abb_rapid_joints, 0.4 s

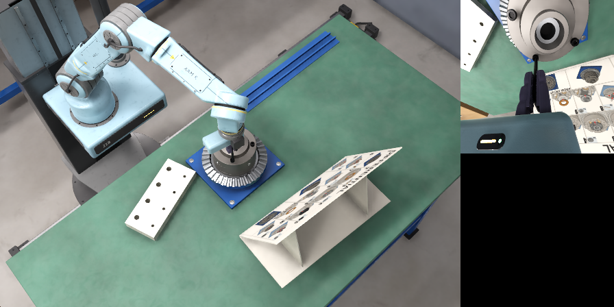R joints -23 32 -10 81 -152 -80 -133, 598 164 192, 0 0 -100, 21 98 0, 5. Torso joints 490. Base. Camera 1176 -290 1453, -39 30 -87, 66 75 -4
MoveAbsJ [-23.5,32.5,-10.4,80.6,-151.5,-79.7,-132.5], vmax, fine, tool0;
g_MoveTo 5.4;
Set_torso [489.6];
Set_base [0.0,0.0,0.0];

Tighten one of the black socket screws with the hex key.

MoveAbsJ [-23.7,32.9,-10.6,80.1,-151.3,-79.9,-131.4], vmax, fine, tool0;
g_MoveTo 0.0;
